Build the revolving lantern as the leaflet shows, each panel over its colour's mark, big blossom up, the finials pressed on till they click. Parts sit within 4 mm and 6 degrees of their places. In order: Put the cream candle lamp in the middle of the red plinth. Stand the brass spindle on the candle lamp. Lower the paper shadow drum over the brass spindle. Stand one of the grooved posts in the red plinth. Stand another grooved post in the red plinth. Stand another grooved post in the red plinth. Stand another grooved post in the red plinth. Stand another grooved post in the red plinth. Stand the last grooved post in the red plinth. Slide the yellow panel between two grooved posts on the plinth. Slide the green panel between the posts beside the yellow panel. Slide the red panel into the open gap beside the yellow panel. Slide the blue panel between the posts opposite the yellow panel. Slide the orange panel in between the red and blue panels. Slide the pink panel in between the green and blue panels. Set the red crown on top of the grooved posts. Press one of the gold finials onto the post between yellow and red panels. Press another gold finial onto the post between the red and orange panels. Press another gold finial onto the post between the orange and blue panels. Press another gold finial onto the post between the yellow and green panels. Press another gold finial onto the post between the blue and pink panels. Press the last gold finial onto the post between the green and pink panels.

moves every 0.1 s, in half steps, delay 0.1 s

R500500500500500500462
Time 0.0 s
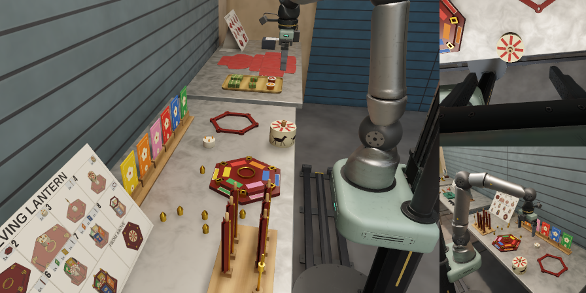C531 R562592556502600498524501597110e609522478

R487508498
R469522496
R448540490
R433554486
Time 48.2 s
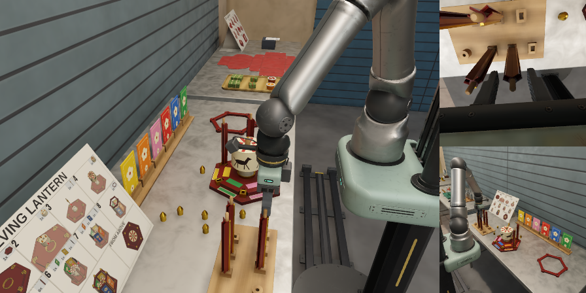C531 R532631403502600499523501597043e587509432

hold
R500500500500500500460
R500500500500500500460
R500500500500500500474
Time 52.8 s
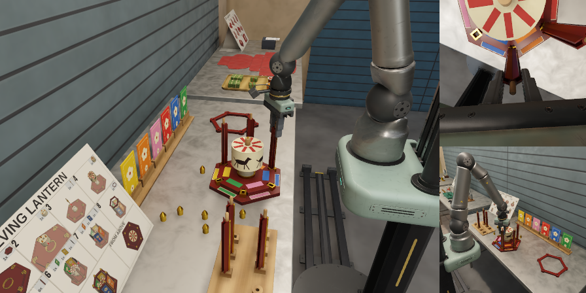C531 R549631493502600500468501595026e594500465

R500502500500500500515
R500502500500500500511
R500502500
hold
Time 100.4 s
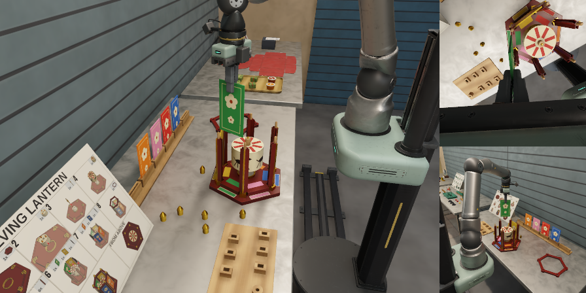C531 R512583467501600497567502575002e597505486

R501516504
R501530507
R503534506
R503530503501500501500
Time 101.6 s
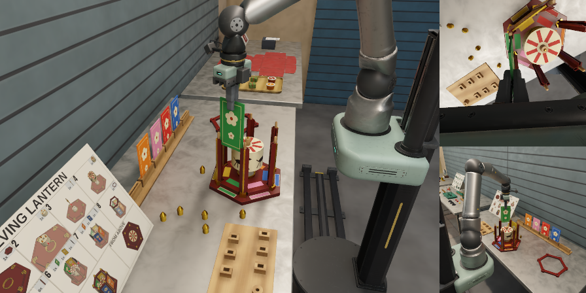C531 R512598468501600497567501575002e594507483

R497568497
R499566499
R500560500
R501552499
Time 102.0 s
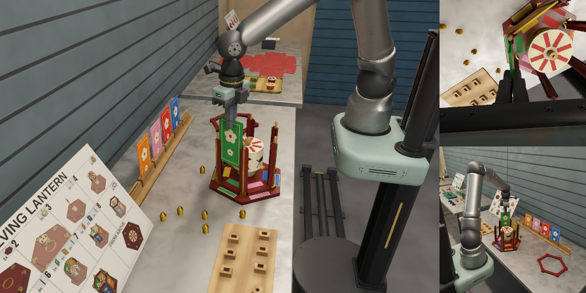C531 R512612468501600498566501575002e589510480

R501546499
R500542500
R500536503
R500532503
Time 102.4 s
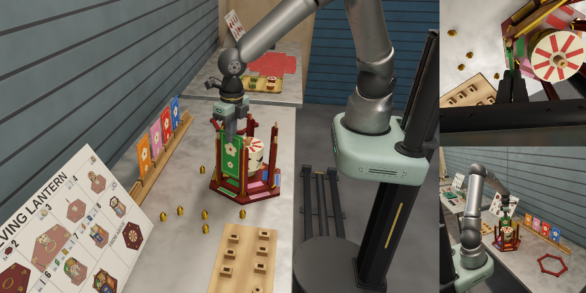C531 R512623467501600498566501575002e585514478

R501528501
R501526501
R503524500
R501522499
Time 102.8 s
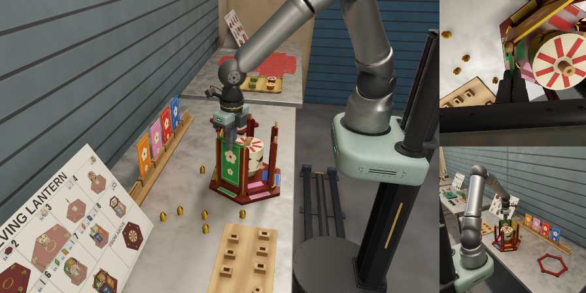C531 R512630468501600497566501575002e582516476

R500512497
hold
R501504499
hold
R501504499500500500520
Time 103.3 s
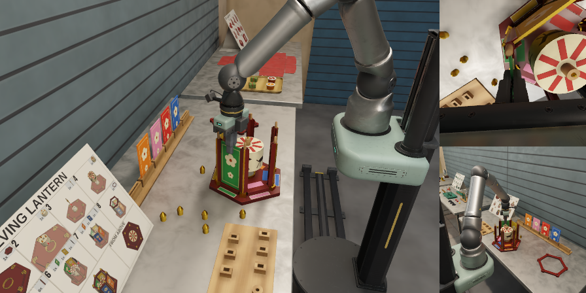C531 R512632468501600498566501575002e581517476

hold
hold
hold
R499496501
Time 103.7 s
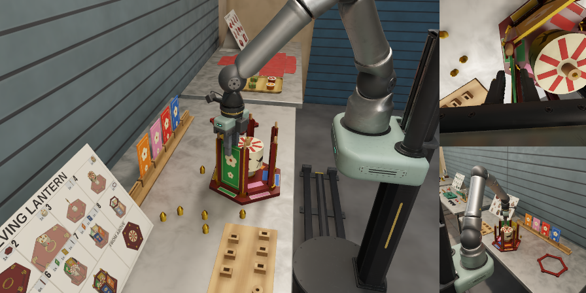C531 R513633467501600498566501575022e581517475

R500476500e513492499
R499452501
R490436512500504500500
R475430529500512500506
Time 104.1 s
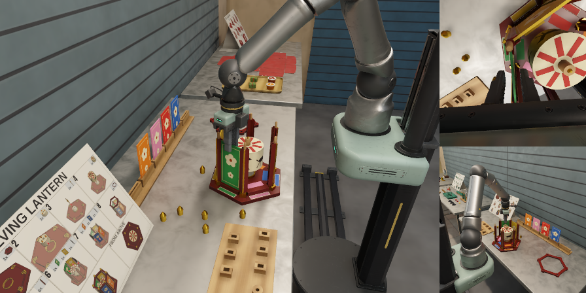C531 R513627467501600498566501575022e583515476

R454428547499520499500
R439434567499528499500
R428450579500534500500
R427468586501538499500
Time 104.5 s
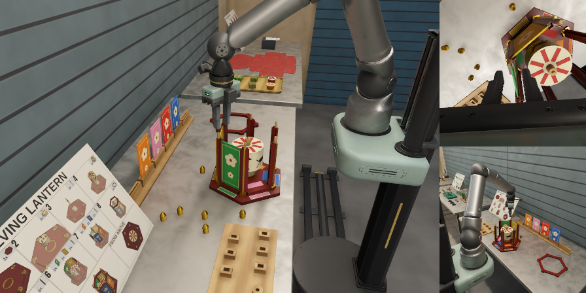C531 R503612478501600497577501564028e583513481

R425484590501540499500
R424496591500542500500
R422508590500544500500
R419518590500544500500
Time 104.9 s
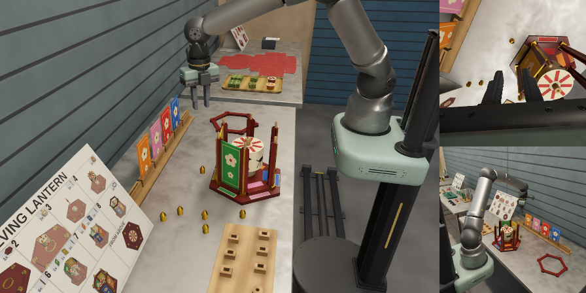C531 R487607497501600497592500538028e571520485

R418530591500542500500
R421536591500542500500
R424544591501540501500
R426550589501538501500
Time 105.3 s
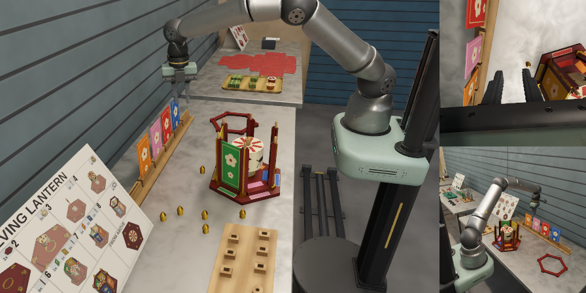C531 R470613516501600497600499506028e553536494

R433550578501532501500
R439546567500526503500
R455536549499518501500
R473524533500510500500
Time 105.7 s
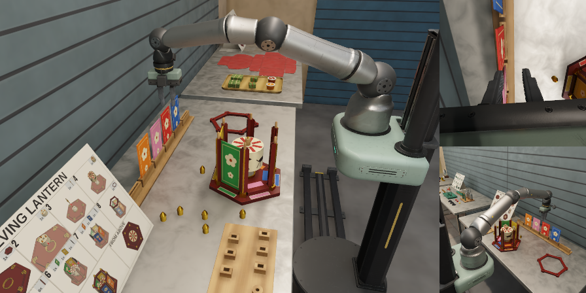C531 R455623534500600498598500481028e540558509

R487512515501504501500
hold
hold
hold
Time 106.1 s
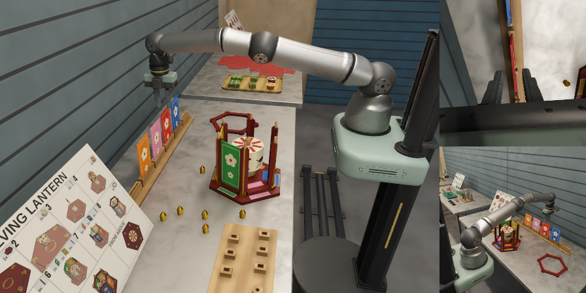C531 R452627538500600498597500476028e537567516

R500522503
R501544504
R500548503
R500536500499500501500
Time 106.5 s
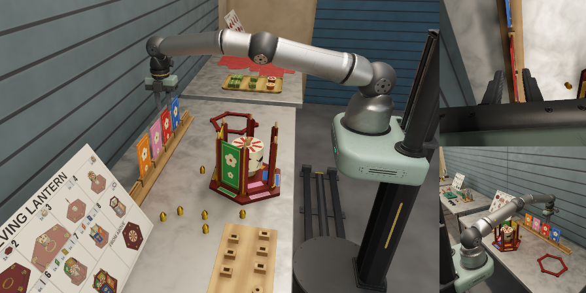C531 R452631539500600498597500476028e537568515

R500520500
hold
hold
R500500500500500500472
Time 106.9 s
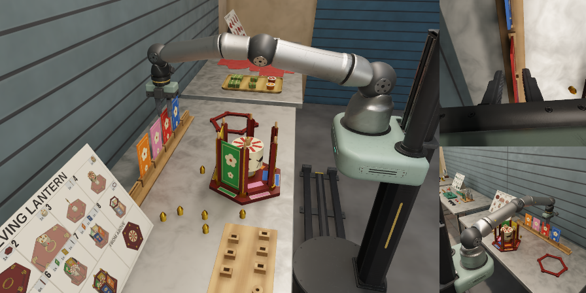C531 R452636539499600497597500476028e537569515

hold
hold
hold
R499496501
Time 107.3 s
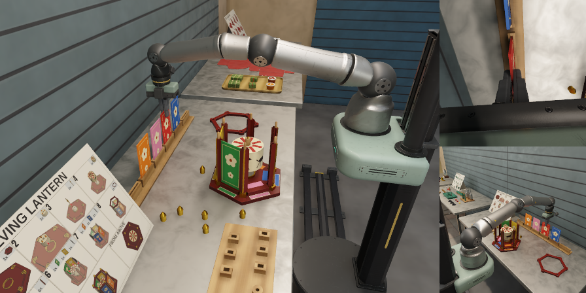C531 R452636538500600497597500476002e537569515

R499480501
R499460501
R500450500
R501452499
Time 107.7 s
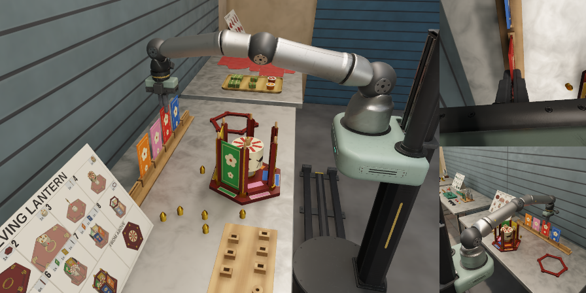C531 R452631539500600497597500476002e537568515

R501470499
hold
hold
R500500500
